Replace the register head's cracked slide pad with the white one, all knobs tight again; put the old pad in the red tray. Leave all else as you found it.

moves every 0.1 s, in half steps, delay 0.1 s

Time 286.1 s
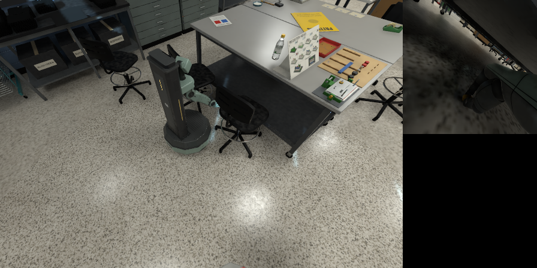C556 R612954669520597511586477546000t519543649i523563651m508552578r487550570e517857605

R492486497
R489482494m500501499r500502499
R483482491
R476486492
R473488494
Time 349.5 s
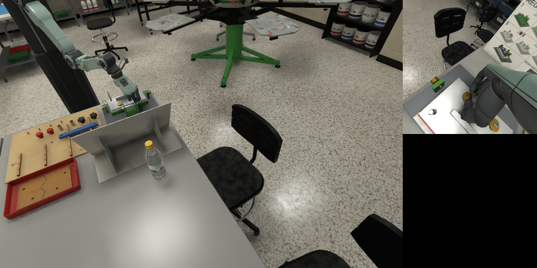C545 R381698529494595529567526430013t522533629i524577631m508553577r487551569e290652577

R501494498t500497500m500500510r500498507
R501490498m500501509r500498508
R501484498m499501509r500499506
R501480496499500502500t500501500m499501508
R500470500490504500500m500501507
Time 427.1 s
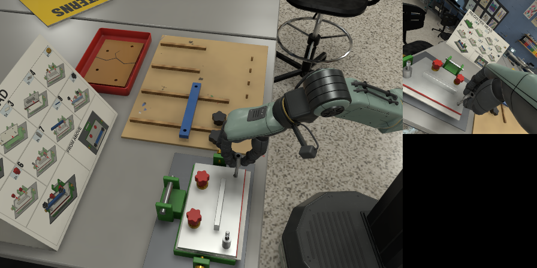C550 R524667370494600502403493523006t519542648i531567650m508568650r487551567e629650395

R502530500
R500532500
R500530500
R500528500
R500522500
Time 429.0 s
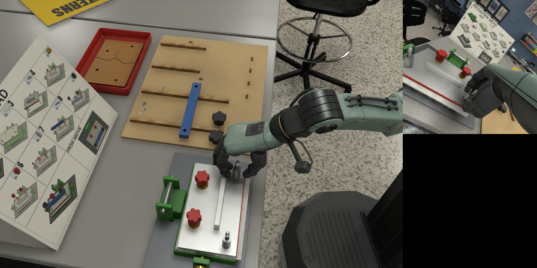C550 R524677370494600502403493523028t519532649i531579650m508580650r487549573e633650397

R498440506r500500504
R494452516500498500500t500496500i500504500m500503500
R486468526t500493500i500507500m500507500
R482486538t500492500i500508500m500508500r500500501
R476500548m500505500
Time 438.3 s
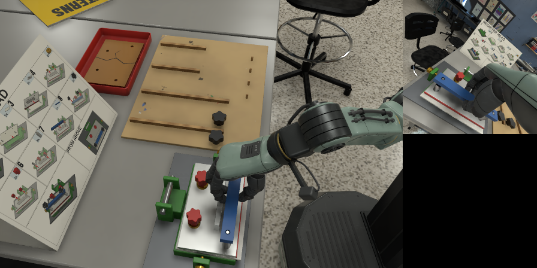C550 R519669348495600500402495517020t519537648i531576650m508576649r487552568e621647387

R500504500
R500504502
R500504502
R500504500
hold
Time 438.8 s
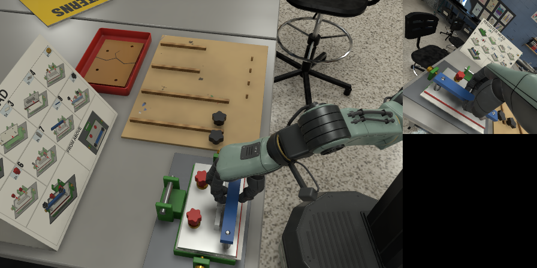C550 R519670348495600500402495517020t519537648i531576650m508576649r487552568e621648387

hold
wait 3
R502504500
R502506500
R500506500
R500506500
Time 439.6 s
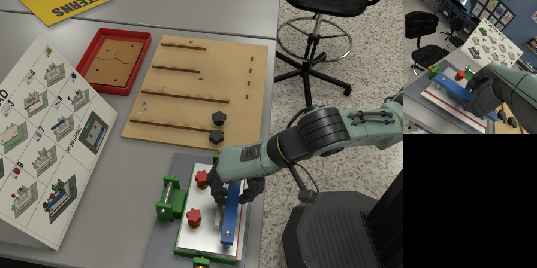C550 R520671348495600500402495517020t520537648i531576650m508576649r487552568e622648388

R500506500
hold
hold
hold
hold
R500500502t501515496i499492498m500493498
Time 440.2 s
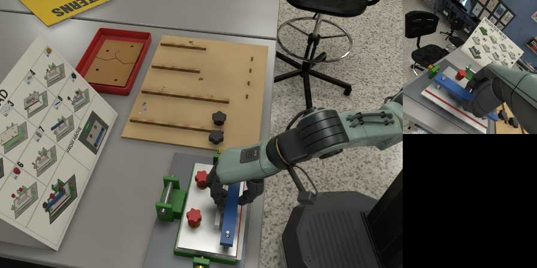C550 R519672348495600500402495517020t519537648i531576650m508576649r487552568e622648388

Rt500501500i500499500m500499500
Rt500499500i500501500m500501500
R502502500
Rt500500499i500501500m500501500
Ri500501500m500501500
R500500500t500495500i500505500m500505500r500500501
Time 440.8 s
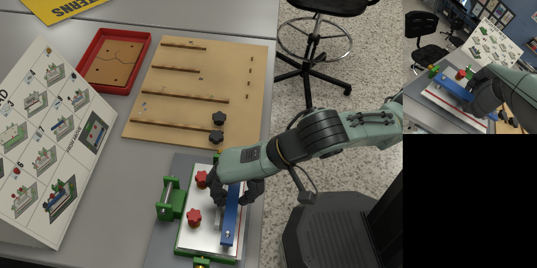C550 R519672348494600500402494517025t520534648i531578650m508578650r487552568e622648388

R500496500t500490501i500509500m500510500r500498505
R500480500i500509500r500497508
R500462502t500499500i500501500m500501500r500497508
R498454516500498500500t500499500i500501500m500500501r500499506
R498460534500494500500t500496500i500504500m500504500
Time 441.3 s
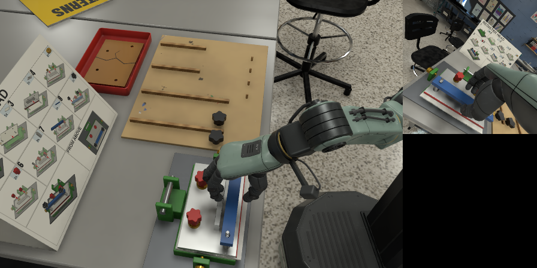C550 R519666349494600500402494517040t520526649i531586650m508586650r487548577e620647387

R496472562500484498500t500494500i500506500m500506500r500500502
R496484586500476498500
R496494600500472498500
R496504604500470498500
R494512604502470498500
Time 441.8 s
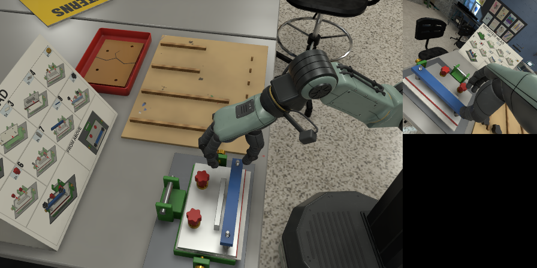C550 R518662369496600499400496497052t519521649i531591650m508592650r487548579e622648394

R494518604502472496500
R494520604502472496500
R494522602502470498500
R496522602502470498500
R496522600500474498500
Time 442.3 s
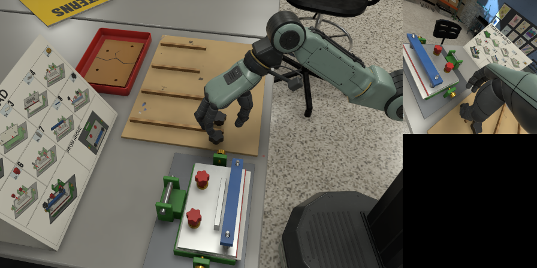C550 R517668401499600499406499466052t519521649i531591650m508592650r487548579e620648405

R494520590500480498500
R496516578502486498500
R498512562
R498510546502498500500
R500506526
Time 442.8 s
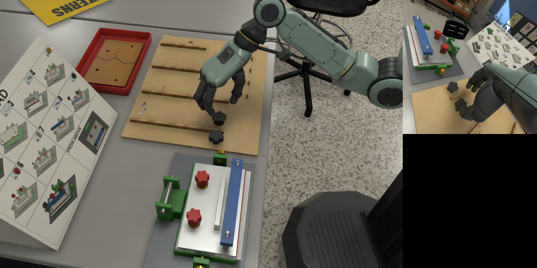C550 R516672421500600499411500455052t519521649i531591650m508592650r487548579e615646411

hold
hold
hold
hold
hold
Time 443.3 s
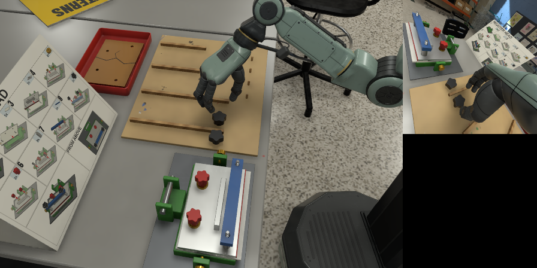C550 R516672422500600500411500455052t519521649i531591650m508592650r487548579e615646412

hold
R496520496
R494540492500502500500
R496550494
R498550498
R502544498
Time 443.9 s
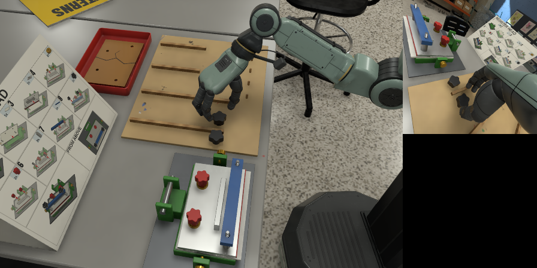C550 R515681421500600500410500456052t519521649i531591650m508592650r487548579e617647411

R502530500t500503500i500498500m500498500
R500514500t500506500i500494500m500495500
Rt500509500i500491500m500492500
Rt500511500i500490500m500490500
R500500500t500509500i500494500m500495500
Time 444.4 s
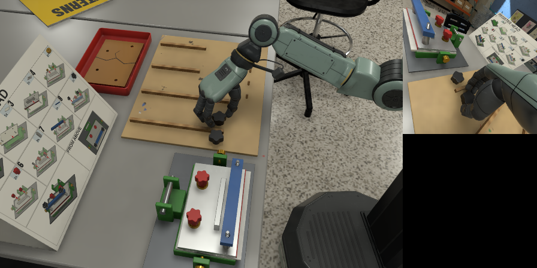C550 R515686421500600500410500456037t520528649i531584650m508585650r487548579e619647410

Rt500498500i500499500
Rt500504499i499497499m500497499
Rt501510497i499494498m500495498r500500497
Rt501516496i499492498m500493497r500500496
hold
Ri499492498m500493498r500500497
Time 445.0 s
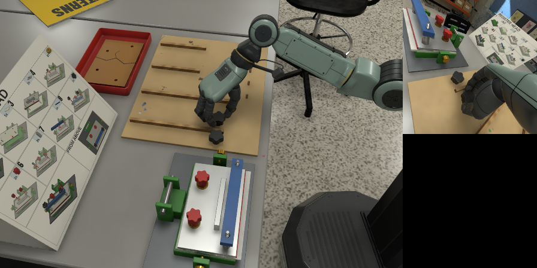C550 R515686421500600500410500456031t519531648i531581650m508581649r487548576e619647410

R500496500r500500497
R500480496r500500497
R500464490r500501497
R500454468500494500500
R500452442500488500500m499493498r500501497
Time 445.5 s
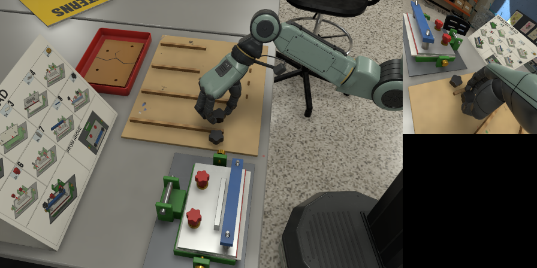C550 R515681419500600500411500455031t519531648i531581650m509581650r487549571e618647410

R500454422500480500500
R500458408500474498500t502514497r500501498
R498462404500472498500
R498464404498472500500r500502499
R498464402498472500500
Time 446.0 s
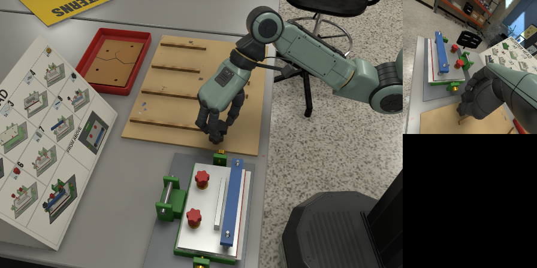C550 R515669396500600501422500437031t520531648i531581650m508581650r487551568e614646406

R500466400498472500500
R500470400498472500500
R500474400498472498500
R500476398498470498500
R498478398498470500500
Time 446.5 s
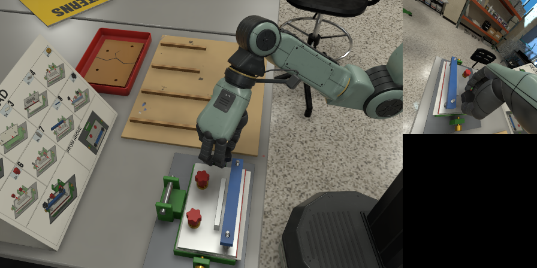C550 R515660365500600501444501417031t520531648i531581650m508581650r487552568e603643398

R498480398498470500500
R500482398498472500500
R500486402498474500500
R500488406498478500500
R500496418498488500500
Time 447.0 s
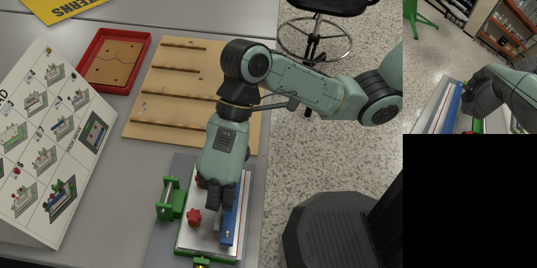C550 R515656340500600501466501406031t520531648i531581650m508581650r487552568e595638390

R500504432
R500518456
R500524476
R500518492
Rt500515497
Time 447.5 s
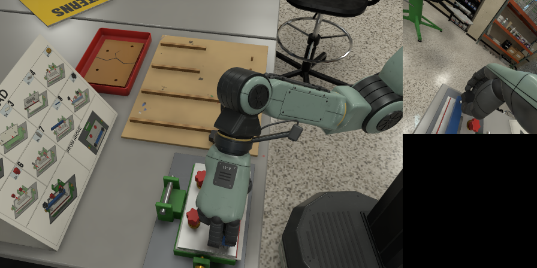C550 R515659326501600500469501405031t520531648i531581650m508581650r487552568e593636383

hold
hold
R500500500
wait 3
R502502500
R504504500500498502500
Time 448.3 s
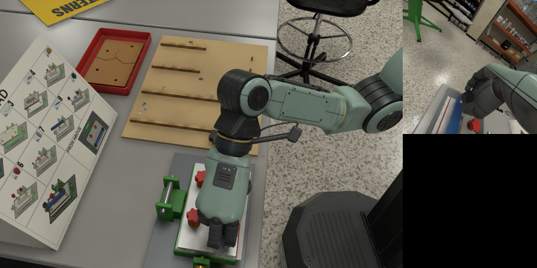C550 R515660326500600500469500405031t519531649i531581650m508581650r487552568e594636383

R504508502
R502512502
R500516500
R500520500
R500520500
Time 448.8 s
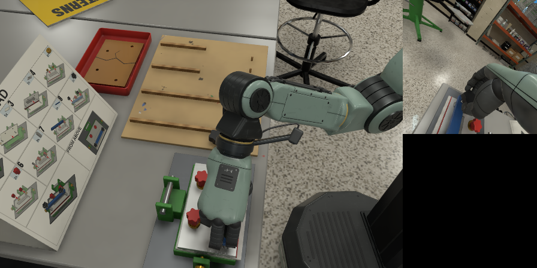C550 R516661326499600499470499405030t519531649i531580650m508581650r487552568e595637384

hold
hold
R500502502
R500488502
R498486500
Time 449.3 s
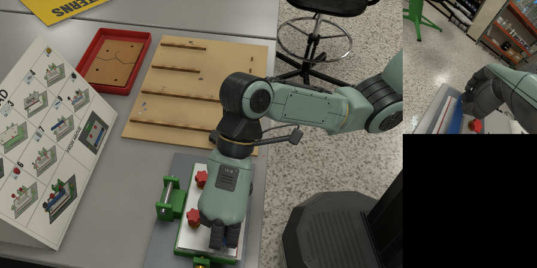C550 R516661326499600500470500405031t518531649i531580650m508581650r487552568e595637384

Rt502510498i499495500m500496499r500500499
hold
Ri499494499
hold
hold
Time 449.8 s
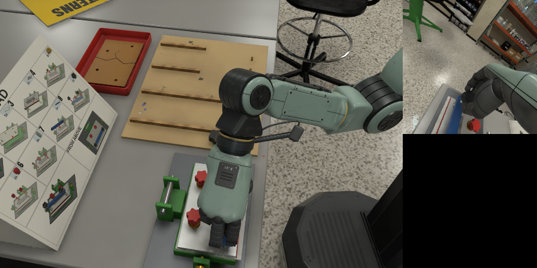C550 R516660326499600500470500405031t519531649i531581651m508581650r487552567e594637383

R502504500
R502506500500500498500
R502510500
R500510500
R498506500
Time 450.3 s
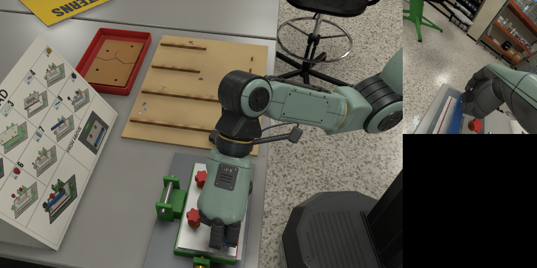C550 R516661326500600500470500405031t519531649i531581650m508581650r487552567e595637383

R496502500
R498500498
hold
R502500496
R504500498t501512497m500495498
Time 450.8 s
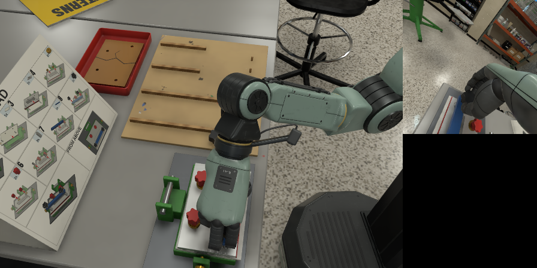C550 R516662326500600500470500405031t519530649i531581650m508581650r487552567e595637383

R504500500t501514496i499493498
R504502502t501516496i499492498m500494498
R502500504t501511498i499494499m501497499
R500500504
R496500502i499494498m500496499
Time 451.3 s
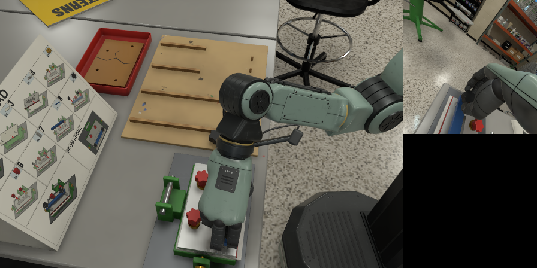C550 R516662326500600500470500405031t519531648i531581650m508581650r487552567e595637384

Rt502510498
R496500500
R496500498
R500500496
R502500496
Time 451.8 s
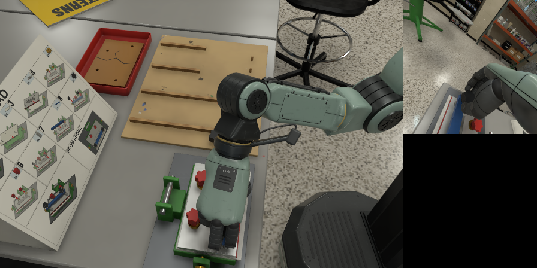C550 R515662326500600500470500405031t520531649i531581650m508581650r487552567e595637384

R502500498t500511498
R502502500
R502508500
R502512500
hold
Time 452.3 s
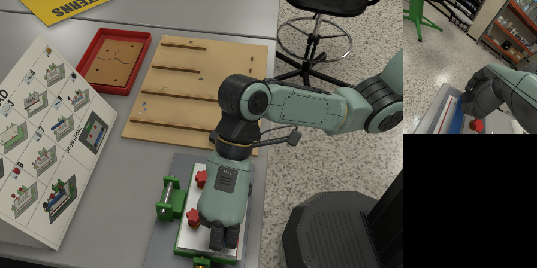C550 R516663326500600500470500405031t519530649i531580650m508581650r487552567e596637384

R500502500
Rt502513497
Rt502512497
Rt502514497i499494499m500496499
R500504498t502516496i499493499m500495499
R500506498502506500500
R500506498502534500500
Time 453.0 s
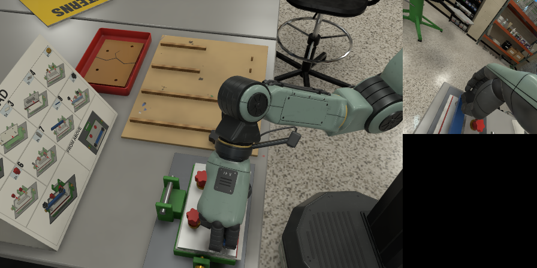C550 R516664326500600500470500405031t519530649i530580650m508580650r487552567e596637384

R500506498500562500500
R502506500500574500500
R500506500502574500500
R500506498502574500500
R500506500502574500500
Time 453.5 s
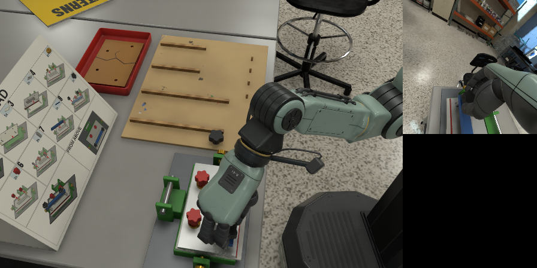C550 R516664326500600500426500433031t518530648i531580650m508581650r487552567e606642383

R500506500502574500500
R500506500502574500500
R500504500502570500500
R500500500502546500500
R500494500
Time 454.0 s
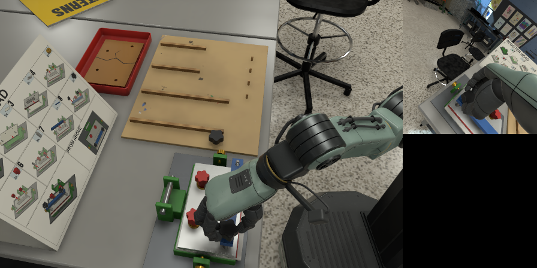C550 R516664326500600499400500496031t518531648i531580650m508581650r487552567e610642377

R500488502t504516496m500494498
R500486500
R500486500
hold
hold
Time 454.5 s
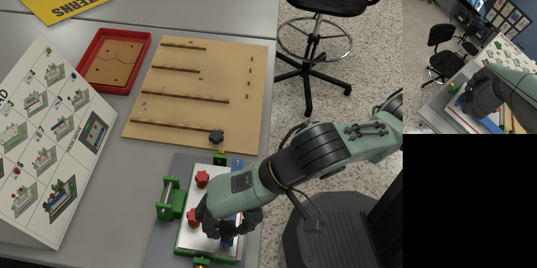C550 R516663326500600500400500503031t520531649i531581650m508581650r487552567e609642376

hold
R500496500498502500500t501509498i499495499m500497499
R496500500t500501500i500499500m500499500
R486498502500500500500t501500500i500501500m500501500
R476496498t501500500
R474498486500496500500i500502500m500502500
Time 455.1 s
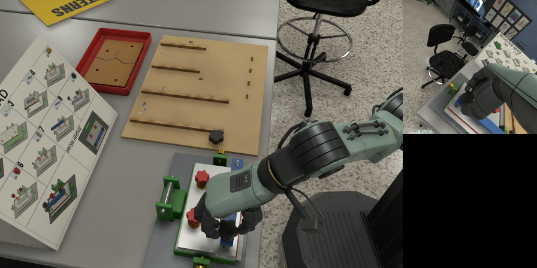C550 R515663326500600500400500503035t519526649i531580651m508581650r487552567e609641376

R474500474500492500500t501506499i500502500m500502500
R468500474500490500500t501508498i500505500m500505500
R464502486500490500500t500508498i500507500m500506500r500498505
R462502502500490500500t498508499i500505500m500504500r500496508
R466504518500488500500t497507499r500498509
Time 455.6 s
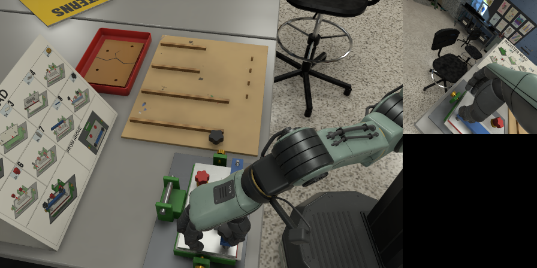C550 R506663320500600500400500495047t523522649i531588651m508587650r487550570e601637372

R478504530500488500500t495505499i500500499r500499507
R490506536500490500500t494502499
R498506526t494498500r500500502
Rt495496500r500500501
R502502502502498498500t498495501r500500501
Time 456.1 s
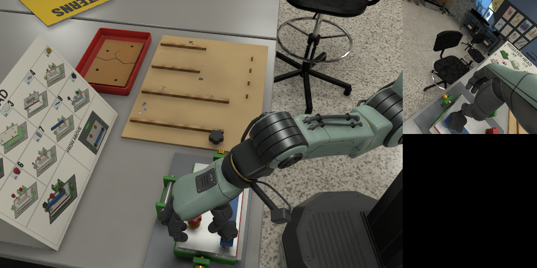C550 R501663326500600499401500488040t518529647i531588650m508588650r487549579e600637375

R502502500t499494501
R502502500500500500500t500493501
Rt501493501
R506504504t502492501
R514504512500496500500
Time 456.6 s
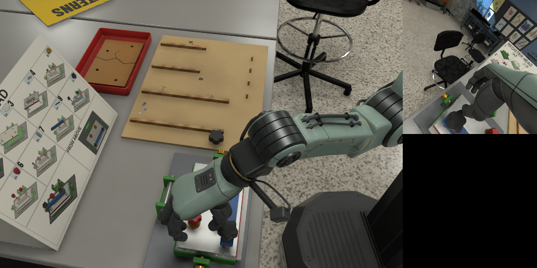C550 R501663326500600500401500487041t517528648i531588650m508588650r487548580e600637375

R524504522500490500500t501490502
R536504520500488498500t501488502
R544504508500490498500t502486502
R542504488500490500500t504487501
R536504472502490500500t506490501
